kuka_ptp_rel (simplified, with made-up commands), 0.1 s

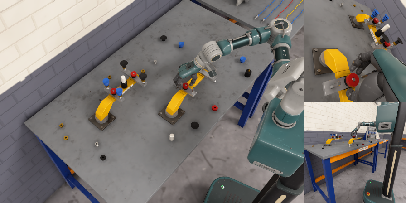R joints 99 74 -100 123 80 -52 18, 475 -193 994, 0 0 -100, 83 56 0, 37, tips 12 20 124, 26 72 125, 6 74 125, -10 41 59, -21 39 54. Torso joints 692. Base. Camera 186 691 2155, 27 -51 -82, -89 -45 -2

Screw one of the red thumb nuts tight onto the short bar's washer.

PTP_REL {A1 -0.81, A2 -0.40, A3 0.97, A4 -3.06, A5 8.69, A6 -0.35, A7 -14.28}
GRIP(36.1)
